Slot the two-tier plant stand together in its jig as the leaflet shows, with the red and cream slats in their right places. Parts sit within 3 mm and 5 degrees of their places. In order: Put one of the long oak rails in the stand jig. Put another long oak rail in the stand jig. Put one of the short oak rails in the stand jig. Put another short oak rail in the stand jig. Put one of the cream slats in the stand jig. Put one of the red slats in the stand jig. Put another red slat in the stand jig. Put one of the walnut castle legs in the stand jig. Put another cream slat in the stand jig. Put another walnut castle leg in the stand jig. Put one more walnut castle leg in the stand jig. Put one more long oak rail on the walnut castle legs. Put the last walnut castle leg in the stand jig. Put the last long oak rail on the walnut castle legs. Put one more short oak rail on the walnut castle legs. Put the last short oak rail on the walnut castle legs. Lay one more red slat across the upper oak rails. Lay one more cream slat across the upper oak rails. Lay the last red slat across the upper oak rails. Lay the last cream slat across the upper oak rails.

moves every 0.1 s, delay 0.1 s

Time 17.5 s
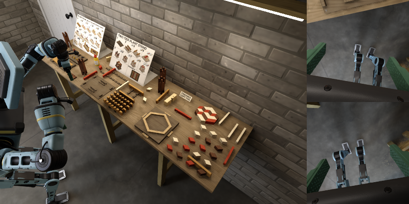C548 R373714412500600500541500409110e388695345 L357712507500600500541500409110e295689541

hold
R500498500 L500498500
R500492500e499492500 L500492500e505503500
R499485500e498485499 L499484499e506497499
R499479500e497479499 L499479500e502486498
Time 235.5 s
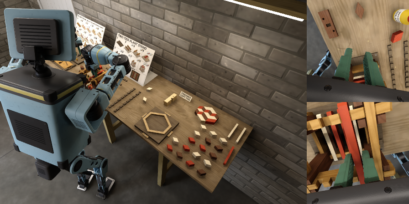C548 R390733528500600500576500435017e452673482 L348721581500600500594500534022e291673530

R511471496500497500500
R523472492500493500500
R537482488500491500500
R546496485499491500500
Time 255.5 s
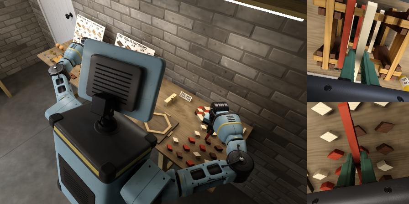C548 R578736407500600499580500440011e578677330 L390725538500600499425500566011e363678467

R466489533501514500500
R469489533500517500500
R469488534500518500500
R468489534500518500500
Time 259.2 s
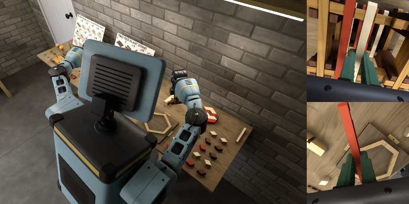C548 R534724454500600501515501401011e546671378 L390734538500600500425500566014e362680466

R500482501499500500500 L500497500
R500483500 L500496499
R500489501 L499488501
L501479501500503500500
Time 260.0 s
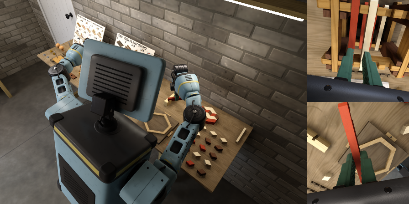C548 R534717455500600500515500401011e543668379 L396726536500600500436500577017e363678467

L549499482499531500500
L548501482499531500500
L548502483500532500500
L549501483500532499500e521496509
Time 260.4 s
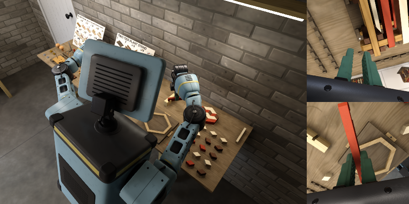C548 R534717455500600500515500401011e543668379 L416724528499600500476500597017e368678469

L550502483500532499500
L550503483500531500500
L550507483499531500500
L549506485500531500500
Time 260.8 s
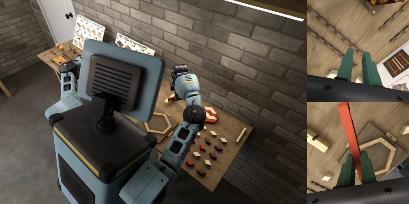C548 R534717455500600500515500401011e543668379 L437725521500600500524500597017e378678473

L549507486500532500500
L550507485500532499500
L550508484500531499500
L549510484500531500500e538500503
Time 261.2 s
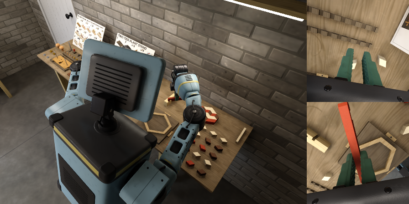C548 R534717455500600500515500401011e543668379 L459728515500600500566500575017e392679476

L549511484500532500500
L548512484500532500500
L546516485500530499500
L541521487500528500500
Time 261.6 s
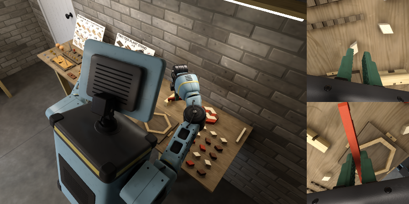C548 R534717455500600500515500401011e543668379 L480733508500600500593500537017e410680477

L530523491501524500500
L519521494501518499500
L508514497500510499500
hold
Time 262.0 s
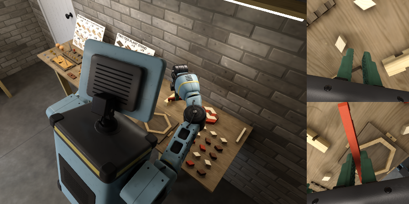C548 R534717455500600500515500401011e543668379 L494742503500600500600500502017e422684475

hold
L500500500500500500500
hold
B500500499
B502497494
B506493483
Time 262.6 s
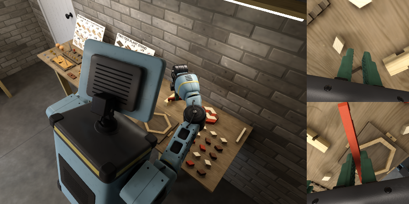C548 R534717455500600500515500401011e543668379 L494743503500600500600500499017e423685474

B511487470
B515482457
B519477447
L501500499 B522474439
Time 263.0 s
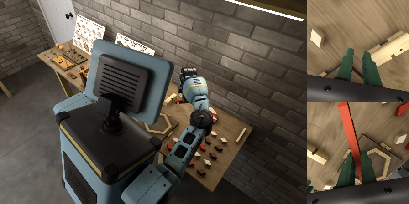C548 R549717447500600500507500400011e552668370 L513743498500600500600500491017e440685476

B523471432
B525468426
B526466423
B526466422
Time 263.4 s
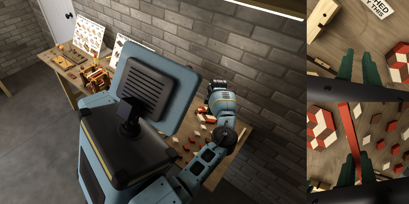C548 R583717423500600500487500401011e571668347 L558743480500600500596500471017e482685472

B525467423
B524469427
B523471433
B520475441
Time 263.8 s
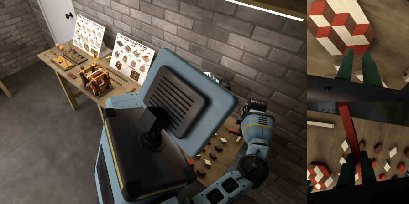C548 R616717387499600500465500406011e586668316 L604743448500600500587500450017e528685459

B517479450
B514483460
B510488471
B506494484
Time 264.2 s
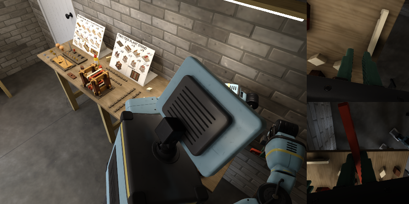C548 R632717359499600500451500413011e592668293 L631743421500600500578500437017e557685443

hold
hold
hold
hold
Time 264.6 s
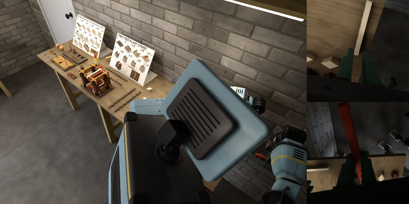C548 R635717354500600500448500414011e593668289 L635743416500600500576500435017e562685440

R501500498
hold
hold
hold
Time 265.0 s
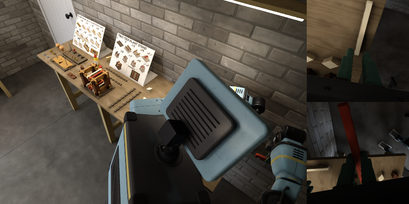C548 R635717353500600500448500414011e593668289 L635743416500600500576500435017e561685440

L500506497500500500527
L501512495
L502515495
L502512497
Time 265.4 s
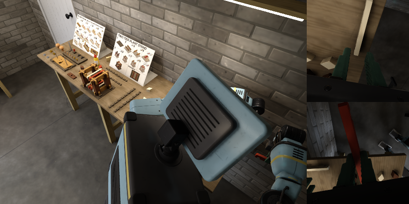C548 R635717354500600500448500414011e593668289 L635746415500600500576500435034e562686440

L500507498
hold
L500500500
hold
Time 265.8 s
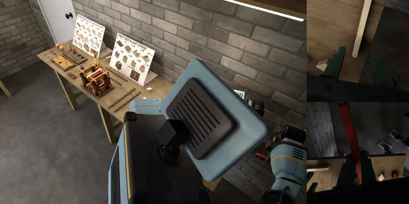C548 R635717354500600500448500414011e593668289 L635749414500600500576500435044e562687439

L500502500500500500477
L500510500
L500520501
L499525500
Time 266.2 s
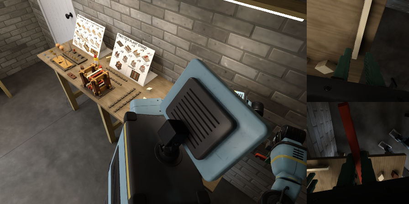C548 R635717354500600500448500414011e593668289 L635752414500600500576500435021e562688439

L499525500
L500522499
L501519499
L501515500
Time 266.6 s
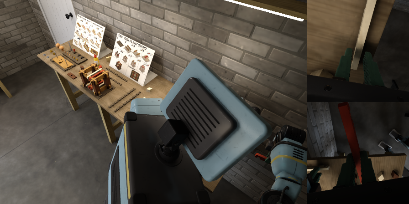C548 R635717354500600500448500414011e593668289 L635762414500600500576500435021e563693437

L501512500
L500507500
hold
hold
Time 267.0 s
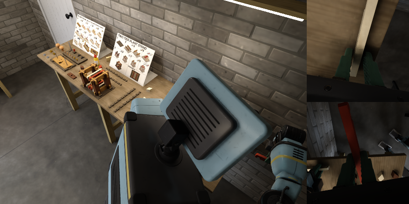C548 R635717354500600500448500414011e593668289 L635766414500600500576500435021e563696436

hold
L500500500500499500479
hold
hold
hold
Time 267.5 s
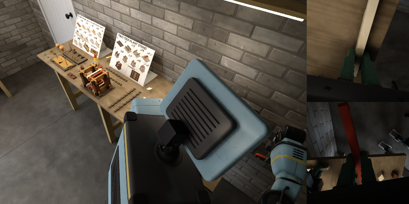C548 R635717354500600500448500414011e593668289 L635766414500600500577500436012e563696436

hold
hold
L500489500
L500477500500501501500
L501465501500506500500
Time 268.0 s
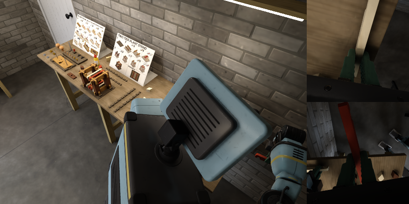C548 R635717354500600500448500414011e593668289 L635763414500600500577500436011e563695437

L501461500500511500500
L501458500500515500500
L500458499500517501500
L500458500500517501500
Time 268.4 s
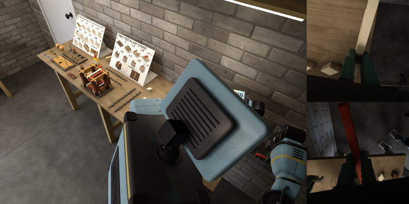C548 R635717354500600500448500414011e593668289 L636746414500600500564500423011e563688438

L500458501500517500500
L499458500500518500500
L499458499500518500500
L499458498500517500500
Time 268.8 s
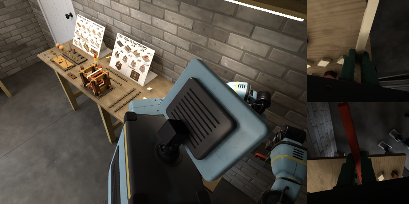C548 R635717354500600500448500414011e593668289 L635728414500600500542500409011e563679439

L500459499500517500500
L500463500500515500500
L500470501500512501500
L500483500500507501500
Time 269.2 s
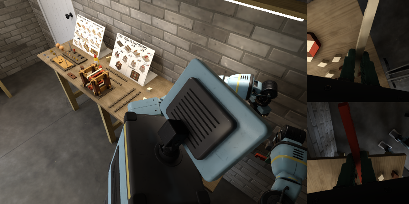C548 R635717354500600500448500414011e593668289 L635712414500600500519500402011e563671438

L501494500500502500500
hold
hold
hold
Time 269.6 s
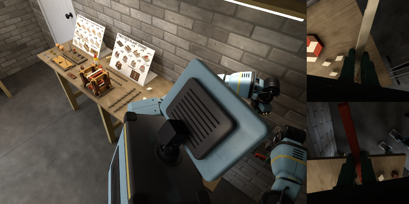C548 R635717354500600500448500414011e593668289 L636709414500600500516500401011e563669436

B498503505
B494507513
B490513523
B485518532
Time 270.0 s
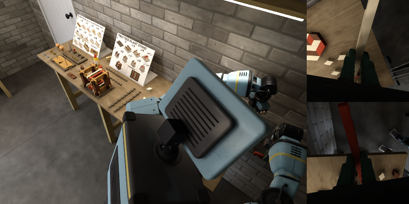C548 R633717358499600500450500413011e592668292 L632709419499600500518500402011e560669439

B481522540
L498500501 B478526547
B475529553
B473531559
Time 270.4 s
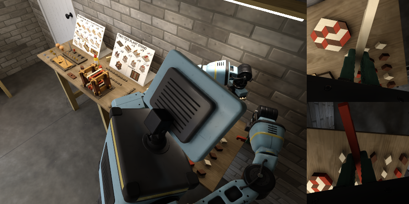C548 R617717384499600500462500408011e587668311 L609709444500600500530500405011e538669453

B471533563
B470535565
B469535566
B469535566
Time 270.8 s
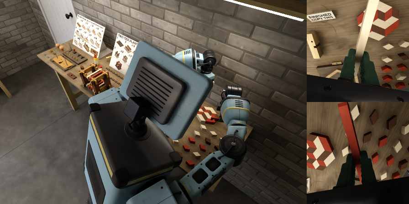C548 R589717418500600500480500402011e573668340 L569709476500600500548500412011e499669471

B470534564
B471532560
B474530556
B477527551
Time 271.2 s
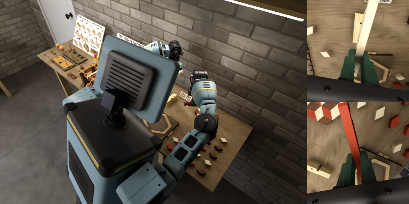C548 R555717446500600499498499400011e554668366 L524709499500600500563500423011e456669481

B480524544
B483520536
B488515527
B492510519
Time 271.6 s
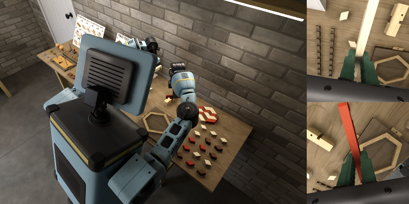C548 R529717461500600500511500401011e537668383 L493709509500600500573500431011e425669483

B496505509
B500502504
B502504506
B503509512
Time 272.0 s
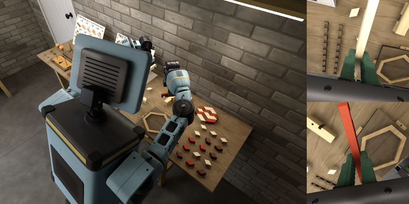C548 R524717464500600500514500401011e532668387 L486709511500600500574500433011e417669483

B504514518
B505518525
B506522530
B507526535
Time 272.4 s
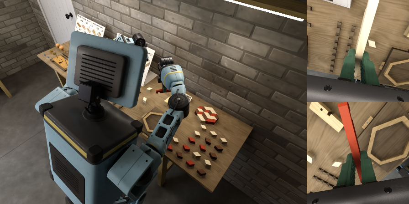C548 R514717475500600500520500402011e528668397 L473709520500600500578500438011e407669487

B508529539
B509531543
B509534546
L500500500 B510536548
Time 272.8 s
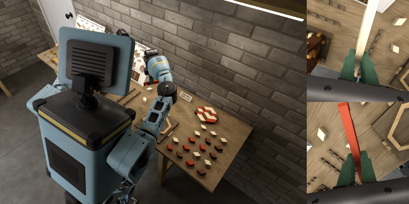C548 R492717495500600500531500405011e516668418 L446709535500600500585500448011e386669493

B510537551
B510538552
B510539553
B510539553
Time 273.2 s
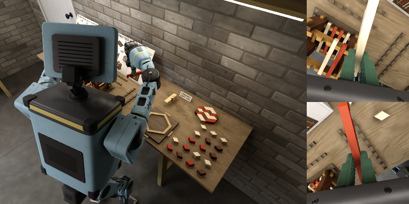C548 R460717516500600499545500411011e496668443 L409709548500600500592500461011e356669498

B510539553
B510537551
B510536549
B510534547
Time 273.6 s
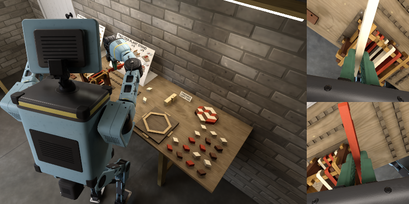C548 R425717532500600499559500419011e471668466 L369709556500600500597500476011e324669499

B509531543
B508528539
B507526535
B506522530
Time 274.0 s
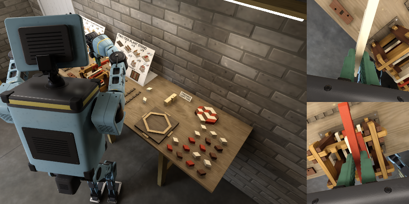C548 R395717541500600499569500427011e448668482 L337709558500600500599500489011e299669495

B505518525
B504514519
B503510514
B502505508
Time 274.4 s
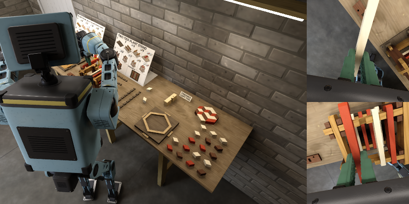C548 R378717544500600500573500432011e434668490 L319709557500600500600500496011e283669491

hold
hold
hold
hold
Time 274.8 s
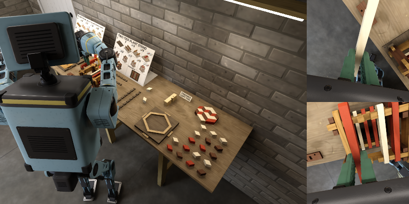C548 R376717545500600500574500433011e431668491 L317709557500600500600500496011e281669491

hold
hold
hold
hold
R499507494
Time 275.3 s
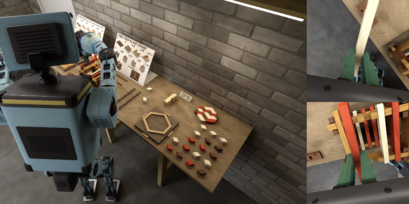C548 R376717545500600500574500433011e431668491 L317709557500600500600500497011e281669491

R498515490500499500500
R498518490500498500500
R498514493
R499508496
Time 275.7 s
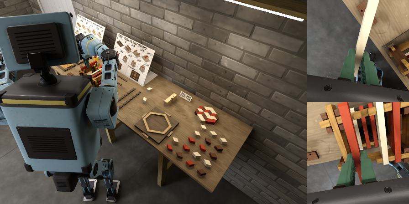C548 R375722542500600500575500434011e434670492 L317709557500600500600500497011e281669491

hold
hold
R499506501
R499512502
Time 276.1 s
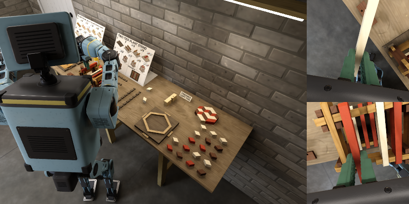C548 R375724541500600500575500434011e435671492 L317709557500600500600500497011e281669491

R499514502
R500511501
R500507499
hold
